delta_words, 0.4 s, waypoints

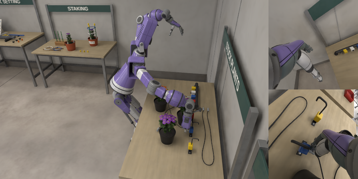R 348 1175 1222, 10 91 39, -35 40 -84, 0, tips 14 50 119, 23 51 124, 7 56 124, -10 43 56. L 372 704 2049, 0 100 0, -100 0 4, 96, tips 15 12 123, 21 -106 124, 4 -106 125, -13 -107 122. Base. Camera 1231, -3 54 84, 100 5 0

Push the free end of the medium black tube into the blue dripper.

R right 5 down 1 away 4 tipaway 0t501493505i501504501m499497501r500497510 L right 1 away 1 tipaway 0
